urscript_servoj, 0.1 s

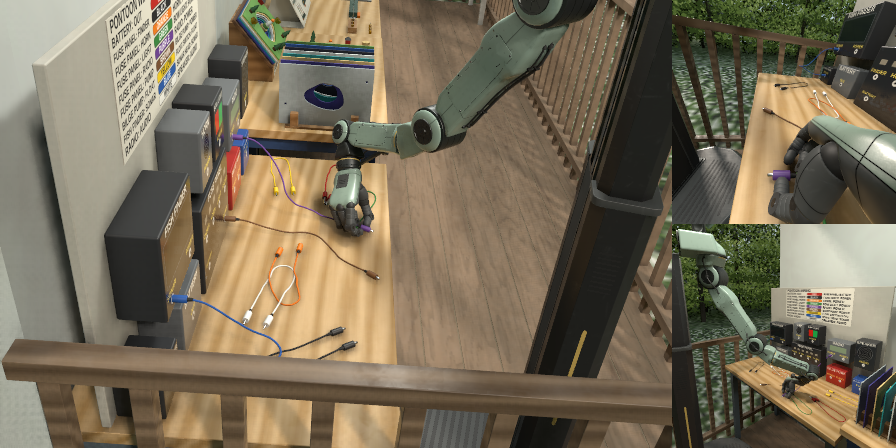R joints 37 27 44 25 -109 -107, 409 -169 4, -44 10 -89, 19 98 1, 11, tips 22 35 129, 23 78 131, 8 52 89, -13 48 78. Torso joints 735. Base. Camera 130 1264 964, 20 -82 -54, -96 -28 6
servoj([0.6418, 0.4688, 0.7738, 0.4337, -1.9060, -1.8611])
rq_move(230)
set_thumb([0.022, 0.035, 0.129])
set_index([0.023, 0.078, 0.131])
set_middle([0.008, 0.052, 0.089])
set_ring([-0.013, 0.048, 0.078])
set_torso([0.735])
set_base([0.000, 0.000, 0.0000])

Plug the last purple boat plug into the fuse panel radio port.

servoj([0.6404, 0.4651, 0.7802, 0.4309, -1.9068, -1.8577])
set_thumb([0.023, 0.034, 0.129])
set_middle([0.007, 0.052, 0.089])
set_ring([-0.013, 0.048, 0.082])
set_base([0.000, 0.000, -0.0001])
